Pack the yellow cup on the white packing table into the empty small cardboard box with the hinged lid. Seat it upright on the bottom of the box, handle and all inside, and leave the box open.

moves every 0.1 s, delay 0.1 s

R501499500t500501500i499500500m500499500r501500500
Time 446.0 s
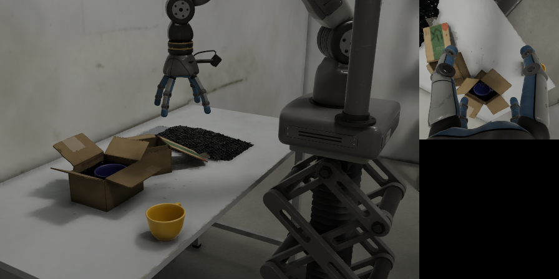C520 R486575524500600500452500412126t500427623i572500623m500572623r428500623e544482534

R501499497t500505500i495500500m500495500r505500500
R501500493500501500500
R500501485500503501500t500504500i496500500m500496500r504500500
R499503476500505501500t500504501i493500502m500493502r507500502
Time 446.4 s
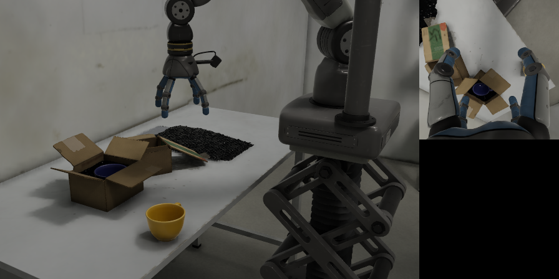C520 R486575521500600500451500413122t500432623i568500624m500568624r432500624e544483533

R498505469500506500500t500518503i472500503m500472503r528500503
R497507463500508500500t500507502i488500502m500488502r512500502
R497509459499509500500t500518502i472500500m500472500r528500500
R497510457499510500500t500490498i516500497m500516497r485500497
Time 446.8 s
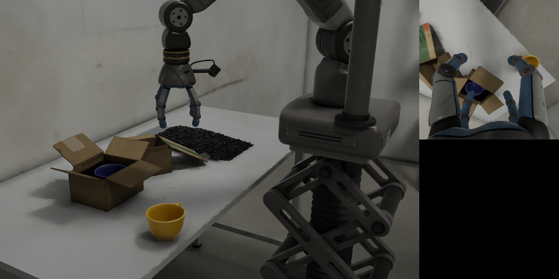C520 R485578507500600501442501419094t500443626i550500626m500550626r450500626e541486527

R497511458499511500500t500490497i517500497m500517497r483500497
R497513459500512501500
R497515461500512501500
R497515464499512500500
